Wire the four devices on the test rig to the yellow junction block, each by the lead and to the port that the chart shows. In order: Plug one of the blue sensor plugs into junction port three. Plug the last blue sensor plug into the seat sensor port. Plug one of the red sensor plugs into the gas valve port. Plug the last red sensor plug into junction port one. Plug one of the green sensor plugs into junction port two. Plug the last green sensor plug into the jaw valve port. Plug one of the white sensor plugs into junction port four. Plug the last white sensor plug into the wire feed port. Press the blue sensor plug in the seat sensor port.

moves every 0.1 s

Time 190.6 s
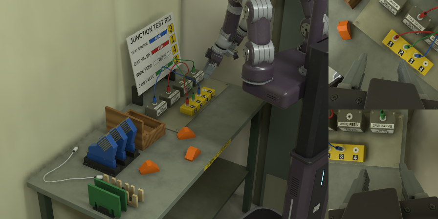C531 R587790870458590514531500595059e636684826 L551783799462593502505499600061e582669765

R528509483498505494500 L490486457499493482500
R531510481498506495500 L492487456500493483500
R529508481498505496500 L493488460500494486500
R523505485499503496500 L495491471500496490500
R516502490499502497500 L497494483500498493500
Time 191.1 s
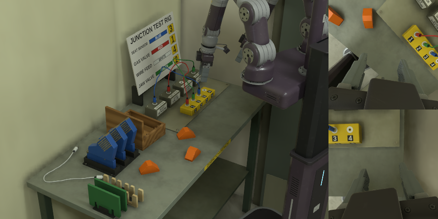C531 R601794861467593514538500592059e640681823 L547777779488599500494499600061e570656755

R508501496 L499497493
Re500500500 Le497498503
R501500499 L501499499
hold
hold
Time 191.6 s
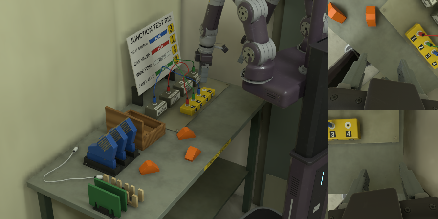C531 R603795861469594514539500592059e641681822 L546776777491600500494500600061e568655754

hold
hold
L500499499
hold
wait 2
B500504499
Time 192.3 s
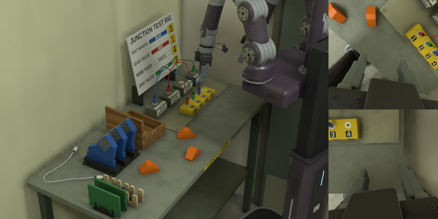C531 R603795861469594514539500592059e641681822 L546776777491600500494500600061e568655754

B499511497
L499500497 B498519494
B498527492
B498535490
B497543488
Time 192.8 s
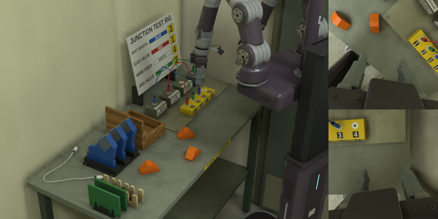C531 R599795855469594514541500591059e634681814 L541776772491600500496500600061e560655748

B497549486
B496555485
B496560483
B496564482
B496567481
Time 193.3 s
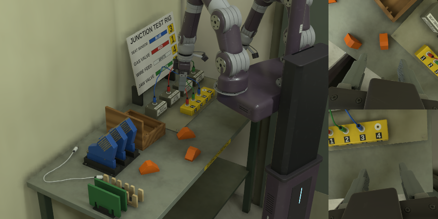C531 R585795837470594516546500589059e617681793 L522776757491600500501500600061e539655731

B496570480
B496572480
B496572480
B495570480
B495568480
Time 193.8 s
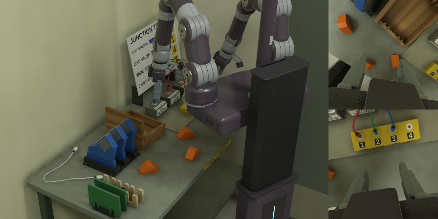C531 R563795812471594519553500585059e594681768 L494776738492600501509500600061e512655712

B496566481
B497562483
B496557484
B496552485
B497546487
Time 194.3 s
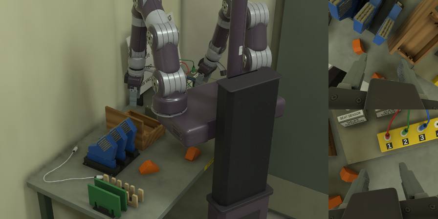C531 R545795794473594520559500581059e573681748 L471776724492600502516500599061e487655698

B498539489
B498531491
L503499501 B498523494
B499514496
B500506498
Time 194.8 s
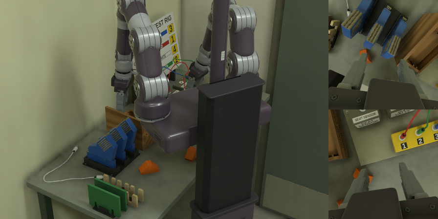C531 R535795785473594521561500579059e563681739 L460776718492600502519500598061e476655692

hold
hold
hold
hold
hold
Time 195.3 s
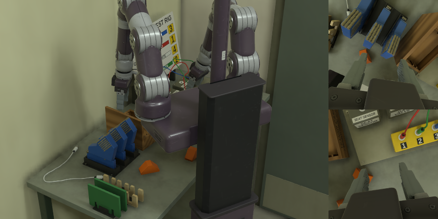C531 R536795786473594521561500579059e563681739 L460776719491600502519500598061e475655692

R506493501499496498500 L497502489499499495500
R513487505497493496500 L494505479498497491500
R515484507495492493500 L488505467498495487500
R515486506494494491500 L483503457498494485500
R515490500494499491500 L481501452499493485500
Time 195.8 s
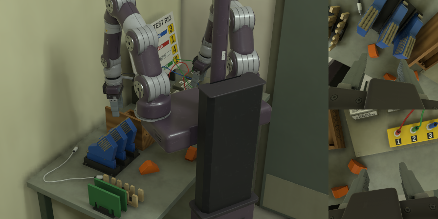C531 R542789789480597513553500585059e563674746 L455778706509600499512500599061e464656687

R515496493494504491500 L481502451499491485500
R516501487494509491500 L482507450499490486500
R516505484494513492500 L484513451499489486500
R516509481494515493500 L488519454499489487500
R516510478494516494500 L491525458500488488500
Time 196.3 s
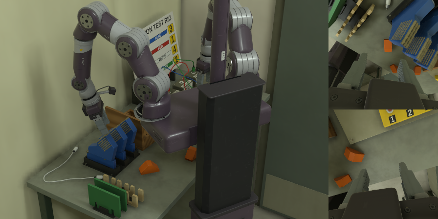C531 R550790782495600504567500574059e562671749 L446784680536593504493499600061e442663670

R516511476495517495500 L495533462501487489500
R516511476495516495500 L499539467501487489500
R515510479495514496500 L501542474501488491500
R513508483496511497500 L503541482501490493500
R511505488497507498500 L503533490500493496500
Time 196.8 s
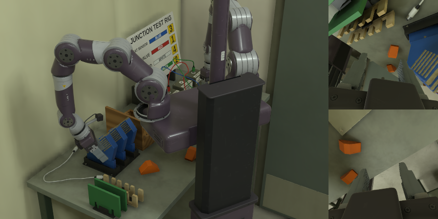C531 R557796771503600495584500554059e563674749 L444804665551584517470499595061e424687654

R508502493498504499500 L503523496500496498500
R505500497 L502512498500498500500
hold
hold
hold
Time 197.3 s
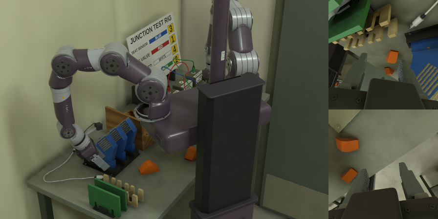C531 R559796769504600493586500551059e563674750 L445811664552583519466499594061e421694652

hold
hold
R502500500 L502499501
hold
R502500500
hold
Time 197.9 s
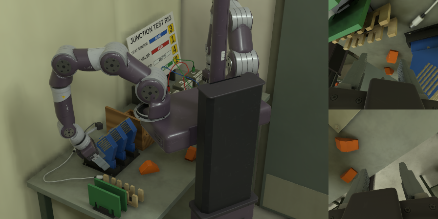C531 R560797770504600493586500551059e564674750 L445811664552583519467500594061e421694652

hold
hold
R499494507497500498500e499502498 L496507497500501499500
R498489514495500497500 L493516496500503498500
R498490512 L498525502501506497500
R499495505501501501500 L506529509501508496500
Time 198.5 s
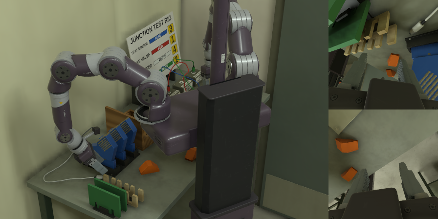C531 R559793774507599489586500551059e563674750 L443817664555582517471500596061e420701653

R502505495505501504500 L514530513501508497500
R504509488509500505500 L517527513501506498500
R505507488508500504500 L514522509500504499500
R503503493505500503500 L508516505500502500500
R501501497 L503508502
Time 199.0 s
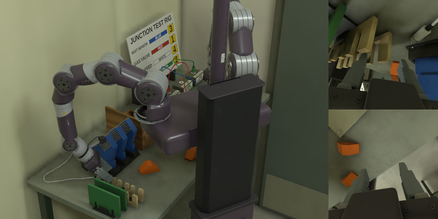C531 R560796770500600500587500550059e565673747 L449830670561579511481501598061e419716662

hold
hold
L501502501
L501502501501500501533
hold
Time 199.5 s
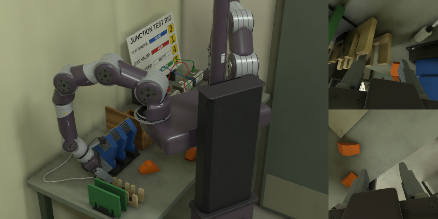C531 R559797770500600500587500550059e565674747 L449831670561579510482501598079e419717662

L501502500501499501500
hold
L501499499
hold
hold
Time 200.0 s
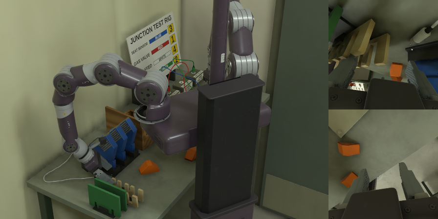C531 R559797770500600500587500550059e565673747 L449832670560579511481501598094e419717662

hold
hold
hold
L491492493500498500466
L480485487501496499500
L470478479501496499500
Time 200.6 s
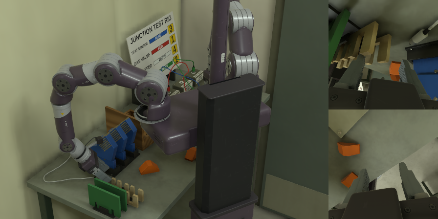C531 R559797770500600500587500550059e565673747 L446829668560579513479500598067e418715658

L468476475500496499500
L468478481500494498500
L473486494500493498500
L491503516500494498500
L508518534500496498500
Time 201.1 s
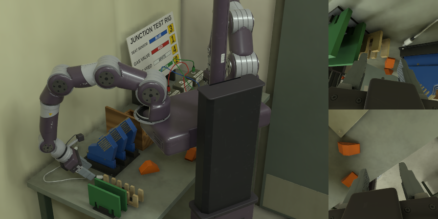C531 R559796770500600500587500550059e565674747 L431821663561576521468500595060e416711650

L515523540501497499500
R502500500 L514522537501497500500
L509516528501497500500
L504510519501497500500
L501505510
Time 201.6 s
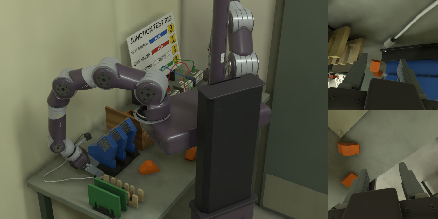C531 R559797770500600500586500550059e565673747 L436831679562575523464500593060e418721662

L501501504500499501500
hold
hold
L502504498501497498475
L503510496502494496500
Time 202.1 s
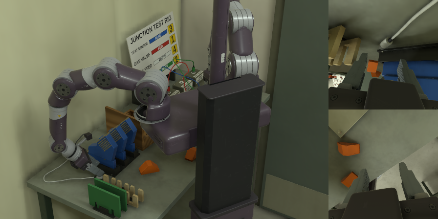C531 R560797770500600500587500550059e565673747 L437833681561575525462500592052e418723662

L504514496502494496500
L503516497502495497500
L502515498
L502512499
L502507499
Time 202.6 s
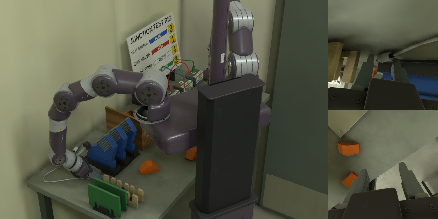C531 R560797770500600500587500550059e565673747 L438840680563571532455500589035e418733658

hold
hold
L501499499500500500465
hold
hold
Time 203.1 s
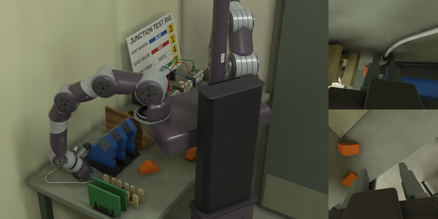C531 R560797770500600500587500550059e565673747 L438841680563571532455500589015e418733658

hold
L500497502
L497494504
L497487504
L499479502
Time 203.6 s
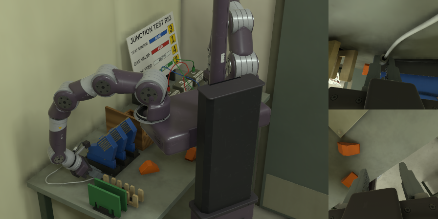C531 R559797770500600500587500550059e565673747 L437838681563571532455500589014e418731659

L500473500
L501468500
L501473500
L501486499
L501496499
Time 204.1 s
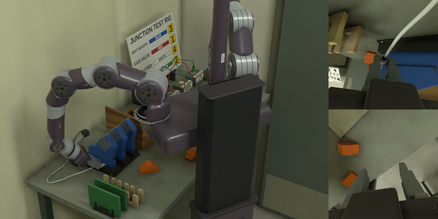C531 R560797770500600500587500550059e565673747 L436826681563571532455500589014e417718659

hold
hold
hold
R501499500498500499534 L501486499499503504500
R501499500496500497500 L500472498497506508500
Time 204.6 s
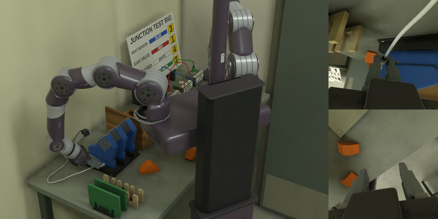C531 R559797770501600499587500550059e565674748 L436824681562572530457499590014e418715660

R502498500494500497500 L498459498495509511500
R502498501494500497500 L497452497494510512500
R502499500495500497500 L495447497494511514500
R501498500496500498500 L494446497495512514500
R501498499497500498500 L492447497496512514500
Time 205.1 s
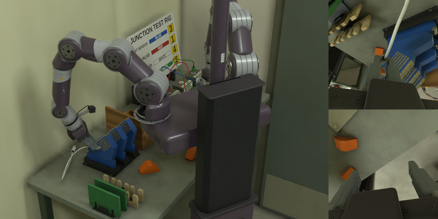C531 R560796770506599489587500550093e563675750 L434799680546588513474499596014e428683666

R501499500498500499500 L491447497497512514500
R501499500499500499500 L490447498497512514500
L490448499497512515500
L489449499498511515500
L489449499499511515500
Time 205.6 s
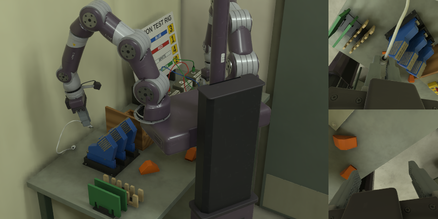C531 R560796771508599487587500550093e563676750 L428774679523597502493499600014e450656665

L489450499500511515500
L488451499500511515500
R500500499501500501500 L487452499501511515500
L487454500501512515500
R501500498502500501500 L488455500502512515500
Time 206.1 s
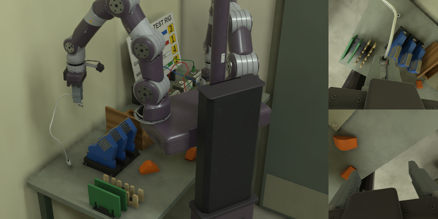C531 R560796771507599488587500550093e563676750 L422748679495600502514499599014e473643657

R501500498502500501500 L488456500503511515500
R501500499502500502500 L489457500504511515500
L489457501504511514500
R500500499502500501500 L489457501505511514500e529494488
R500500499502499501500e499499499 L489457502506511514500e527494489
